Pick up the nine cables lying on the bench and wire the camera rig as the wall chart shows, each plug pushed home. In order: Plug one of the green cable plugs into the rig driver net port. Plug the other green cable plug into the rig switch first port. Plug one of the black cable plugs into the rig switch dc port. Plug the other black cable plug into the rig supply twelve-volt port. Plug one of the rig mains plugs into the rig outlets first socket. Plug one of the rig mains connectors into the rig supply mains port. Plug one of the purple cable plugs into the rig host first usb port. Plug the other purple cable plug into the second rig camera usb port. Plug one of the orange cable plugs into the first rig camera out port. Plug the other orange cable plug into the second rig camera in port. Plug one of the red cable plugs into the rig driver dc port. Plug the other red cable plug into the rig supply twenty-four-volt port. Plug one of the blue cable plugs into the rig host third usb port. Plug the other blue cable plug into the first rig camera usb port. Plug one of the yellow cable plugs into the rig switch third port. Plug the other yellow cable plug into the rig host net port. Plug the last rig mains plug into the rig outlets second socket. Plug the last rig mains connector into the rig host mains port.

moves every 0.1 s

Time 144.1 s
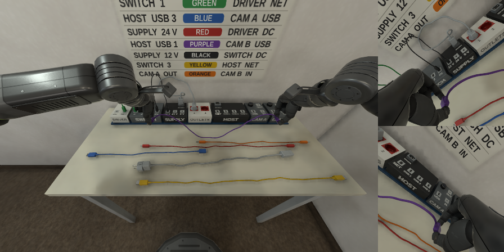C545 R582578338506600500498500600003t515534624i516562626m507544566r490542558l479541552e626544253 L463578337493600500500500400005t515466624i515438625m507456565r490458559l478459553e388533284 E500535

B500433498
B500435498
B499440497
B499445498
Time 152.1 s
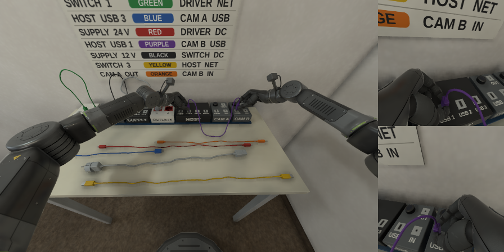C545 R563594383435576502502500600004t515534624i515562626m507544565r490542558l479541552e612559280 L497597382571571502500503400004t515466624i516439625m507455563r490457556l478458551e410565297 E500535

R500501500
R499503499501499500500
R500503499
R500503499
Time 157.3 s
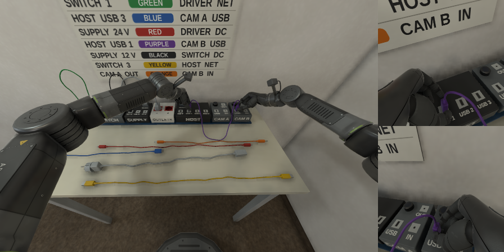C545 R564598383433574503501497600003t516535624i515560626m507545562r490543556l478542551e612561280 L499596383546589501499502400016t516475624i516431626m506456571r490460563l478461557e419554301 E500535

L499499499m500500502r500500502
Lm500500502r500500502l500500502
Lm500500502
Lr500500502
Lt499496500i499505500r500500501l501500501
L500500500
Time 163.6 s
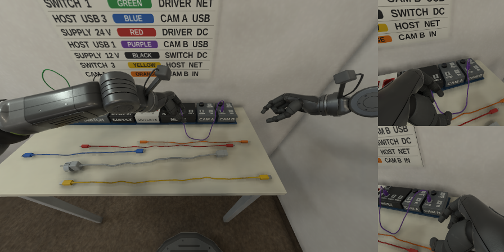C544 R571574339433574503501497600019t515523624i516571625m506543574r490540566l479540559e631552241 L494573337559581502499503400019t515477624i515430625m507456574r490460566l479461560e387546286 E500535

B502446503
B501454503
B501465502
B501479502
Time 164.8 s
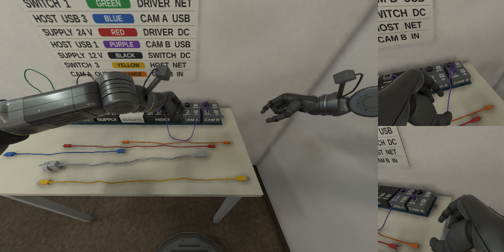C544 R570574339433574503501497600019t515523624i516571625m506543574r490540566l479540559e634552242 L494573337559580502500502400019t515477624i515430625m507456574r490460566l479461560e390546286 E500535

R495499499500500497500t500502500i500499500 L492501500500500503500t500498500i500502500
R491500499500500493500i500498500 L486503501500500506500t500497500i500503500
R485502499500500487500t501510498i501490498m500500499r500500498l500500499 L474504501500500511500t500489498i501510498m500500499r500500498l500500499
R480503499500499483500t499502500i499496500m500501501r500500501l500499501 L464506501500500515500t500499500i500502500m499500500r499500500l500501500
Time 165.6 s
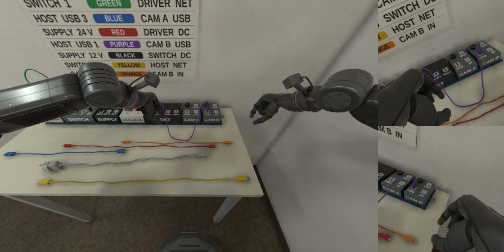C544 R559578339466594502499498600008t515530623i515564625m506543574r490540566l478539560e630548254 L470578339528596502499502400012t515472624i515435625m507456574r490460566l479461560e385542280 E500535

R478504500500499480500 L460506503501500519500e495491492
R478505500500499480500 L460507503501501520500e494493492
R478506500500500479500i499501500 L460506503500501519500
R478507499500500479500e473482535 L462506503500500519500
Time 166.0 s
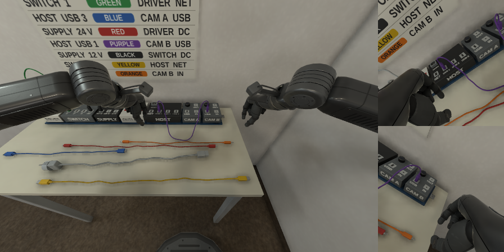C545 R552581339492600502498498600012t515527624i515566625m506543574r490540566l478539560e622543267 L454581340503600502497502400013t515472624i515434625m507456574r490460566l479461560e382539276 E500535

R481508499500500479500 L467507501500500519500
R484509499500499479500 L474509499501500520500
R487510499500499480500 L482510498500500520500
R489511499500500480500 L487511499500500520500
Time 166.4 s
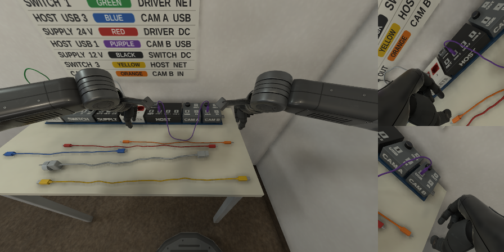C545 R547584339520598501497499600013t515527624i515566625m506543574r490540566l478539560e612538279 L443585340477597502497501400013t515472624i515434625m507456574r490460566l479461560e383538276 E500535

R490511499500500480500 L489511500500500519500
R490511499500500479500 L489512499501500519500
R490510499500499479500 L487513499501500519500
R489511499500499479500 L486513499500500520500e512497511
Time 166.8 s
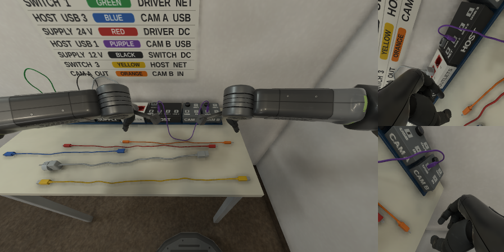C545 R544589339546589502497500600013t515527624i515566625m506543574r490540566l478539560e599535288 L437590340453588503496501400013t515472624i515434625m507456574r490460566l479461560e387538280 E500535

R489512499500500480500 L487513499500500520500e514497512
R489512499500500480500e460495519 L487513499500500519500e512498511
R490514500500499480500e457493517 L488516499500500519500
R491517500500499481500e455494515 L489519500500500518500
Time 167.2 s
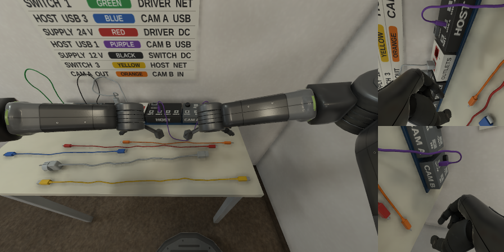C544 R540594340568573502496501600013t515527624i515566625m506543574r490540566l478539560e584533296 L431596340432573503496500400013t515472624i515434625m507456574r490460566l479461560e392537285 E500535

R493524501500500483500e462501513 L494525500501501516500
R496530500500500486500e466514513 L498530500500501514500
R498528499500500490500e476517510 L500527499500500510500
R500521498500500493500 L501519499500500507500
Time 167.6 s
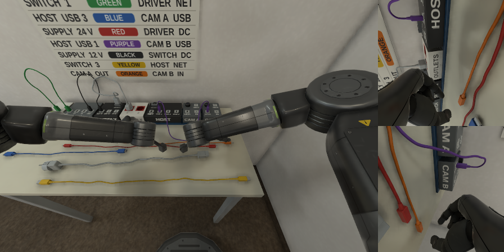C545 R539604340580560501497502600013t515527624i515566625m506543574r490540566l478539560e571536301 L429606341421561503496499400013t515472624i515434625m507456574r490460566l479461560e398542290 E500535

R501509499 L501508499
R501504498 L501503498
hold
hold
hold
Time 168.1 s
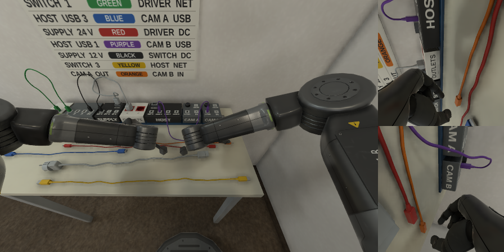C545 R539606340581559501497502600013t515527624i515566625m506543574r490540566l478539560e569538302 L429607341419559503495500400013t515472624i515434625m507456574r490460566l479461560e400543291 E500535

hold
hold
R502500499 L502499499
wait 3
R501501500 L500501499500499500500
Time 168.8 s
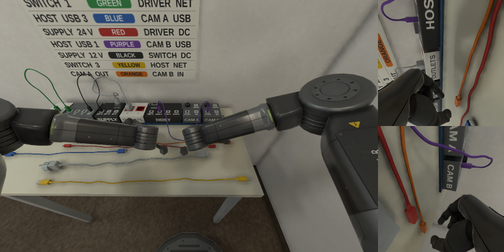C545 R540606340581559501497502600013t515527624i515566625m506543574r490540566l478539560e569538302 L429607341420559503495500400013t515472624i515434625m507456574r490460566l479461560e400543292 E500535

R501505500501501500500 L499504499
R501510499 L498509499501498501500
R501513498501502500500 L498511500
R500514498 L499512500
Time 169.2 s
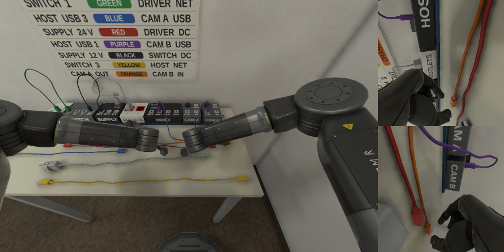C544 R540610340581559501498501600013t515527624i515566625m506543574r490540566l478539560e569541302 L429611341419559502498500400013t515472624i515434625m507456574r490460566l479461560e401546292 E500535

R500512499 L500510500
R500509499 L501508499
R501505500 L501505499
hold
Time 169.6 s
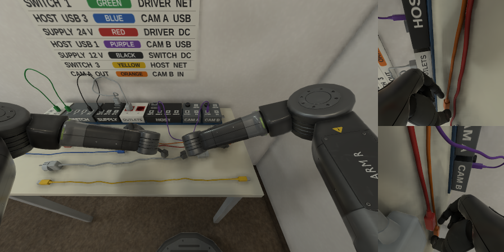C545 R540614340581559500499501600013t515527624i515566625m506543574r490540566l478539560e568544303 L429614341419559502498500400013t515472624i515434625m507456574r490460566l479461560e401548293 E500535

R500500499
hold
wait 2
Rt501505500i500496500 Lt500494500i500505500
hold
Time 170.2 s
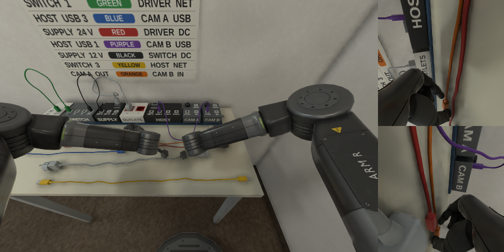C544 R539614340581559500499501600010t514528624i515565625m506543574r490540566l478539560e568544303 L429615341419559502498500400009t515470624i515436626m507456574r490460566l479461560e401548293 E500535

Li501505500
Rt501504500i501496500 Lt500496500i501505500
Rt501504500i501496500 Lt500496500i501505500
Ri501495500 Lt499496500i500505500
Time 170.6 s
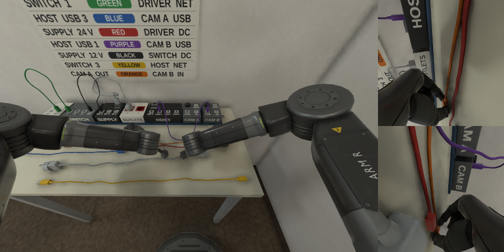C544 R539614340581559501499501600004t515533624i516562626m506543574r490540566l478539560e568544303 L429615341419559502498500400002t515465625i516441626m507456574r490460566l479461560e401548293 E500535

Rt500504500i500494500 Lt500499500i500503500
Rt500504500i500494500 Lt500495498i500506498m500500499l500500499
Rt500504500i501493500 Lt501490496i501510496m500500497r500500497l500500497
Rt501501500i501495499 Lt501487495i502512495l501500497
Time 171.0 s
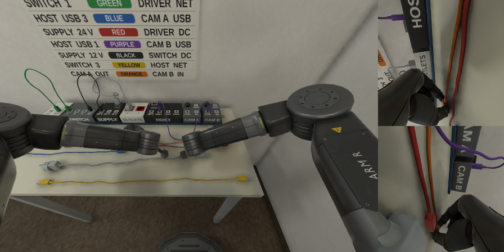C544 R539614340581559501499501600000t515536625i515559627m506543574r490540566l478539560e568544303 L429615341419559502498500400000t515464624i516443625m507456572r490460564l478461558e401548293 E500535

Rt501506498i502491497m500500499r500500498l501500499 Lm500500497r500500497
Rt501511496i502487495m500500497r500500497l501500497 Lt501487496i502512496m500500497r500500497l501499498
Rt501513495i502486494 Lm500500497l501500498
Rt501514496i502485495m500500497r500500497l501500497 Lt502488496m500500497r500500497l500500498
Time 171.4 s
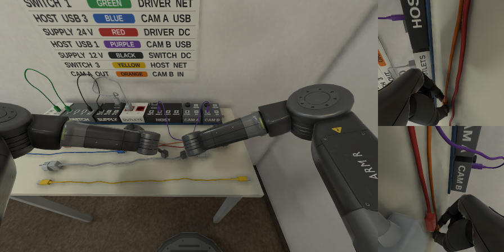C544 R539614340581559501499501600000t515537624i516557626m506543572r490540564l479539557e568544303 L429615341419559502498500400000t515464624i516443626m507456569r490460561l479460555e401548293 E500535

Rm500500497r500500497l501500498 Li502513495m500500497r500500497l500500498
Rm500500497l500500498
Rm500500497r500500497l500500498 Lm500500497r500499497l500499498
hold
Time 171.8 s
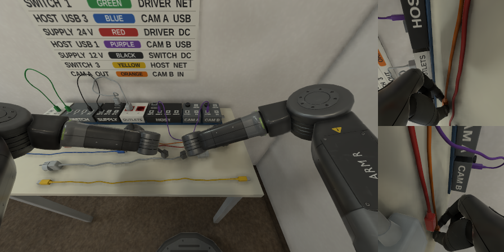C544 R539614340581559501499501600000t515537625i516557626m506544568r490540560l479539554e568544303 L429615341419559502498500400000t515464624i516443625m507456566r490460558l479460553e401548293 E500535

R501497499i503485494m500500497r500501497l500501498 L501496499
R501493499 L501493499i502512496m500499497r500499499l500499498
R500485499500500501500t502511496i502487495m500500497r500501498l500501498 L502487497500500499500
R499480497500500503500t502507497i501492497m500500497r500501498e505486497 L502482495500500497500
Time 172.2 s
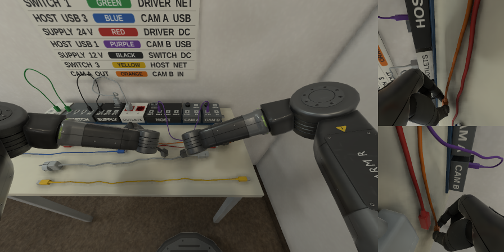C545 R539611340581559500499501600000t515536625i516557626m506544565r490541558l479541552e568543302 L429612340420559502498500400000t515464624i516443626m507455563r490459557l478458551e401547292 E500535

R498476492500500507500t501506498i500494498m500501498r500501499l500501499e512482495 L503476489500500493500r499499499
R498475486500500512500t501508498i501494498m500501500r499501500e518476491 L502474484500500488500e481485485
R498474482500500517500t501508498m500500501l500500501e525471487 L503473480500500483500
R498473480500500520500m500500502r500501501e528476485 L503474479500499481500
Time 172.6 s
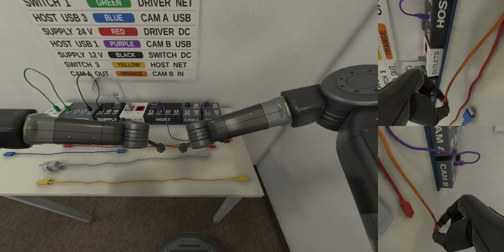C544 R538602335569572501498501600000t515536624i516557626m506544565r490542557l478541552e575534299 L430603335431572502497501400000t515464624i516443626m507454562r490458556l478458551e394542287 E500535

R496474481500500521500e533485485 L505475480500499479500
R496476484499500521500i501492498e534493485 L507477484499500479500
R495476491499501521500t501509497i501491497e532493485 L507477490499500479500
R495476494499501521500t501508498i501492498m500500499 L507477494500500479500
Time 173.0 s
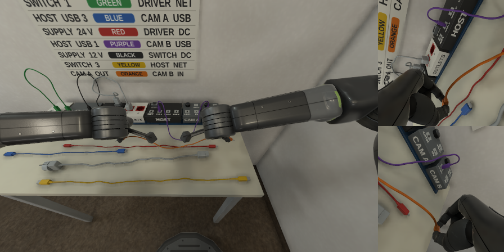C545 R535593330546589500498501600000t515536624i516557626m506544566r490542558l478541553e587528293 L434595329454589502498501400000t515464624i516443626m507454562r490458556l478458551e383539277 E500535

R494480495500500521500t501507498i501493498 L507479495500500479500
R493479496500500521500m501500500 L508477496500500479500
R493480496500500521500m500500501 L509478496500500479500
R494480496500500520500e526510486 L509480497500500480500
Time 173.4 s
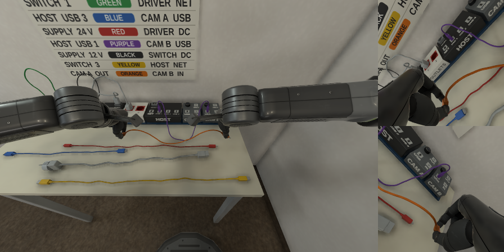C545 R531586328520598500498500600000t515536624i516557626m507544566r490542558l478541553e598529287 L438587328480598502498501400000t515464624i516443626m507454562r490458556l478458551e376540268 E500535

R496484496500500516500 L507484498500500484500
R497488497500500512500 L505487499500500488500
hold
hold
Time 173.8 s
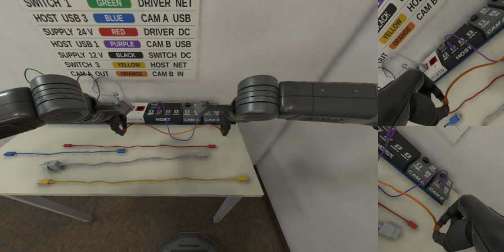C544 R530582328506600500498500600000t515536624i516557626m506544566r490542558l478541553e604532284 L440583328494600502498502400000t515464624i516443626m507454562r490458556l478458551e373541264 E500535

hold
hold
hold
R501498499 L500499498
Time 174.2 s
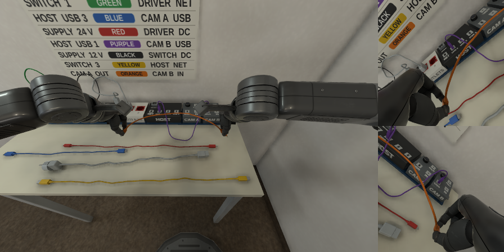C545 R530582328506600500498500600000t515536624i516557626m506544566r490542558l478541553e605532284 L440583328494600502498502400000t515464624i516443626m507454562r490458556l478458551e373541263 E500535

hold
hold
L501499499
hold
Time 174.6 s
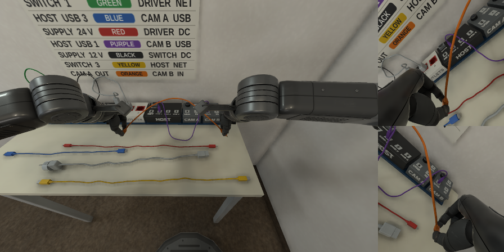C545 R530582328506600500498500600000t515536624i516557626m506544566r490542558l478541553e605532284 L440583328494600502498502400000t515464624i516443626m507454562r490458556l478458551e373541263 E500535

hold
hold
hold
hold
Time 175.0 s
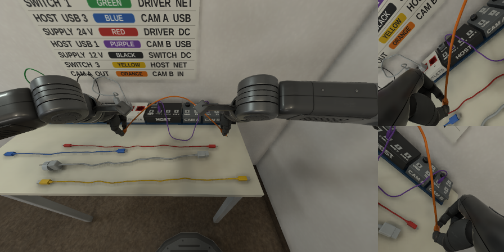C545 R530582328506600500498500600000t515536624i516557626m506544566r490542558l478541553e605532284 L440583328494600502498502400000t515464624i516443626m507454562r490458556l478458551e373541263 E500535

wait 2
R501499504500500503500 L509498504500498497500
R502499509500501506500 L519497510501496495500
R504498516500501509500 L531495520503493491500
R506497520500501512500 L539493526504490489500e524492531
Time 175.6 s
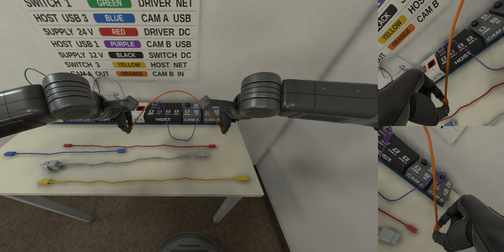C544 R530582331500600500499500600000t515536624i516557626m506544566r490542558l478541553e607534283 L446583332500600503503503400000t515464624i516443626m507454562r490458556l478458551e376540269 E500535

R508496523501501514500 L545491531505488487500
R508496522501501515500 L547490532505488487500
R508497522501501515500t502508498 L548491533505488486500
R508496522501501515500t502507498 L549491533506488486500e537499533
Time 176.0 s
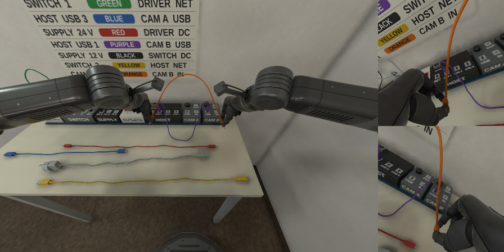C544 R532581340481598500500500600000t515536624i516558626m506544566r490542558l478541553e612540279 L464580345517598510520506402000t515464624i516443626m507454562r490458556l478458551e388539282 E500535

R508496522501501514500 L549491532506488486500e540499531
R508497521501501514500t501507498 L550492531506488486500e541502529
R507495522501502515500 L549491532505488486500e544503527
R507496523501502515500 L548491534505488486500e544504524
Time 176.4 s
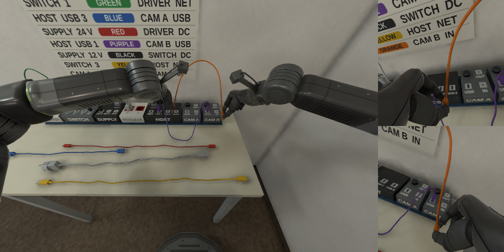C545 R534579349463593501502499600000t516536625i516558626m506544566r490542558l478541553e616544276 L484576358532593520537508407000t515464624i516443626m507454562r490458556l478458551e404539294 E500535

R507494523501501514500 L547490534506489486500e545505521
R508495523501501514500 L544493532506489486500e546508519
R507497527501501512500 L538496534505490488500e543509515
R505501533501501510500 L530499538504492490500e540509512
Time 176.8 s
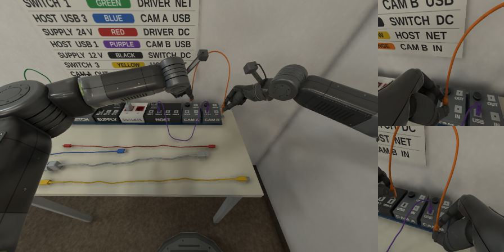C545 R537578359446584503504499600000t516536625i516558626m506544566r490542558l478541553e616548276 L502574372544584531551505414000t515464624i516443626m507454562r490458556l478458551e422541301 E500535

R501503540 L517501544
R498506544 L506505547501498497500
R498506541t500508497i501491497e475503524 L499507544
R498507534500501500500t500510497i501490497m500500499 L497510535
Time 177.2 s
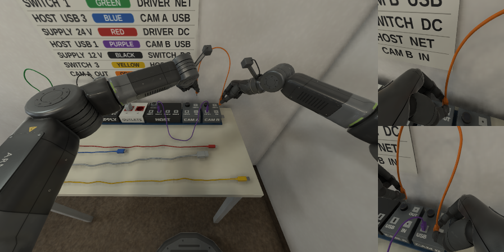C545 R537580375442582503504499600000t516536624i516557626m506544566r490542558l478541553e609551283 L507576389547581534555503416000t515464624i516443626m507454562r490458556l478458551e434545303 E500535

R499507521t501511496i502489496m500500498r499500499l500501499 L498514521
R499510510t501512496i502488496r499501498 L498517509
R499511502t501508498i501492497m500500498 L498520501
R498512500501500500500t501507498i501493498m500500499r501500500l501500500 L497521499
